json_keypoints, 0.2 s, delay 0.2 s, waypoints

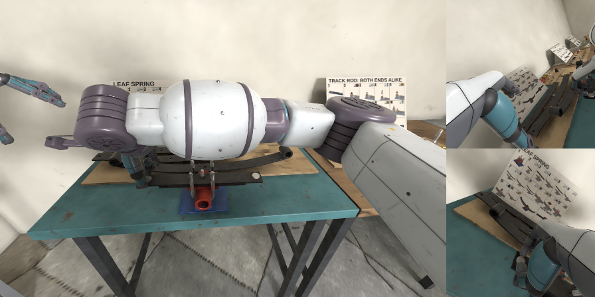R 654 178 77, 0 0 -100, 100 1 0, 5, tips 24 39 134, 27 75 135, 8 55 83. L 735 468 233, 21 -40 -89, -70 57 -42, 119, tips 21 14 152, 30 -130 154, 6 -130 154. Base. Head -4 31. Camera 268 -6 401, 85 -6 -52, -7 -100 0
{"right": {"points": [653.8, 178.2, 196.9, 641.2, 177.9, 76.9, 666.6, 178.2, 76.9], "thumb": [23.9, 39.1, 133.5], "index": [26.6, 74.5, 135.4], "middle": [8.4, 55.1, 82.9]}, "left": {"points": [709.1, 515.3, 340.5, 685.8, 507.6, 204.0, 783.3, 427.8, 262.6], "thumb": [21.4, 13.5, 151.9], "index": [29.9, -129.6, 153.6], "middle": [5.8, -130.1, 154.5]}, "base": [0.0, 0.0, 0.000], "head": [-0.070, 0.542]}

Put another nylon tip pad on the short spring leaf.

{"right": {"points": [653.8, 176.5, 192.1, 643.9, 177.6, 72.1, 663.9, 177.7, 72.1], "thumb": [24.3, 42.6, 132.3], "index": [26.7, 71.4, 134.0], "middle": [8.4, 55.1, 82.8]}, "left": {"points": [709.5, 514.7, 340.9, 685.7, 507.7, 204.5, 783.9, 428.1, 262.2]}, "base": [0.0, 0.3, 0.000]}
